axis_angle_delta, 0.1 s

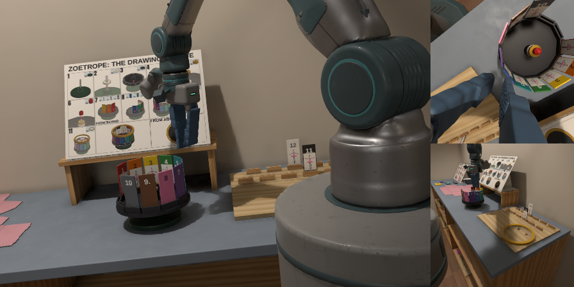R 487 345 938, 0 0 -100, 74 67 0, 15. Base. Camera -696 223 1213, 97 4 -23, 1 -99 -11

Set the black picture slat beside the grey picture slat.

position: 3.6 -6.3 -0.7; rotation: 0.00 0.00 1.00 25.5
base: 0.0 0.0 0.0
